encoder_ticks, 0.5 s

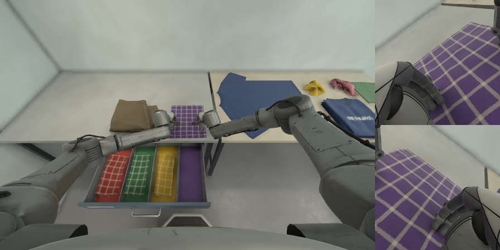R joints 66 31 -110 77 19 -38 110, 703 -83 818, 1 6 -100, 100 9 2, 36, tips 14 25 134, 25 77 135, 7 77 136, -11 77 131. L joints 43 28 -70 77 16 -50 73, 701 94 819, 1 -7 -100, -100 8 -2, 36, tips 14 -25 135, 25 -77 135, 6 -77 135, -11 -78 131. Torso joints 861. Base. Head 0 52. Camera 133 0 1552, 62 0 -79, 0 -100 0
2795,2402,796,2926,2260,1611,3295,36,14,25,134,25,77,135,7,77,136,-11,77,131,2535,2372,1249,2929,2229,1481,2877,36,14,-25,135,25,-77,135,6,-77,135,-11,-78,131,861,0,0,2048,2047,2635

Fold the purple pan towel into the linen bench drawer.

2790,2397,797,2914,2260,1617,3293,37,14,24,134,25,77,135,6,77,135,-11,77,132,2533,2365,1248,2915,2227,1489,2876,37,14,-24,133,25,-76,135,6,-76,135,-11,-77,131,860,0,0,2048,2047,2635
